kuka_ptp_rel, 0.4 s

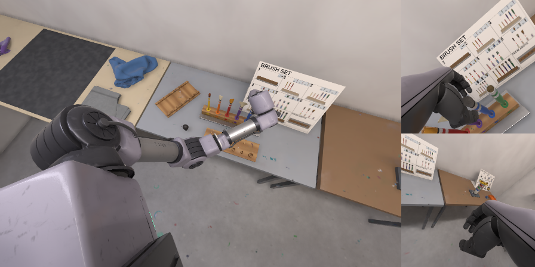R joints 6 17 135 15 -102 12, 440 -311 1120, 0 1 -100, 100 0 0, 24, tips 15 27 124, 22 66 125, 5 66 125, -11 40 66, -27 38 60. L joints 26 -4 74 -29 -74 43, 610 311 982, -2 2 -100, -76 -65 0, 40, tips 15 -19 124, 23 -73 125, 5 -74 125, -11 -41 62, -27 -39 56. Torso joints 597. Base. Head 64 68. Camera 185 51 1684, 16 34 -93, 90 -44 0

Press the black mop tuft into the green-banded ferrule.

R: PTP_REL {A1 0.03, A2 -0.05, A3 -0.03, A4 -0.04, A5 0.00, A6 -0.04}
R: GRIP(23.9)
L: PTP_REL {A1 0.11, A2 -0.01, A3 0.38, A4 0.05, A5 -0.43, A6 -0.24}
L: GRIP(44.4)
L: SET_thumb({thumb_x 0.0, thumb_y -1.5, thumb_z 0.0})
L: SET_ring({ring_x 0.1, ring_y 0.3, ring_z 1.0})
L: SET_little({little_x 0.2, little_y 0.5, little_z 1.5})
